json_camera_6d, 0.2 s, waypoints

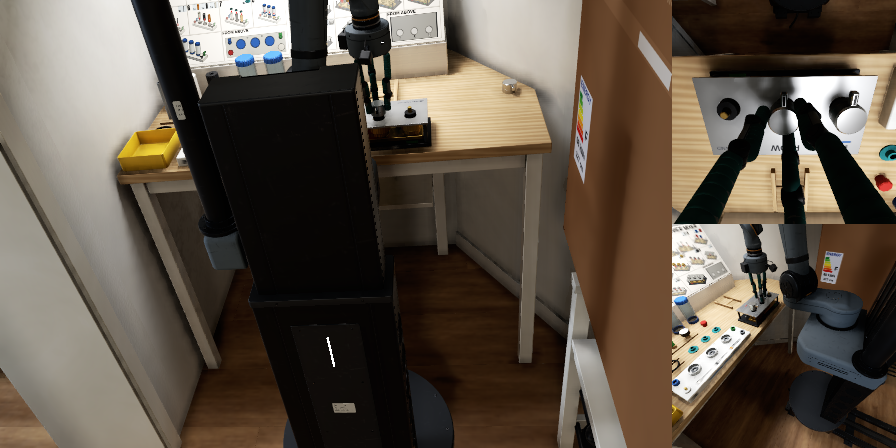R 101 -293 1532, 16 78 60, -80 46 -38, 36. Base. Camera 1632, -15 -78 -60
{"arm": {"position": [0.101, -0.293, 1.532], "rotation": [0.577, 0.420, -0.701, -0.801, 0.459, -0.384], "gripper": 0.036}, "base": [0.000, 0.000, 0.000]}

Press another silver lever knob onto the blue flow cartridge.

{"arm": {"position": [0.101, -0.291, 1.534], "rotation": [0.585, 0.422, -0.693, -0.797, 0.459, -0.393], "gripper": 0.030}, "base": [0.000, 0.000, 0.000]}
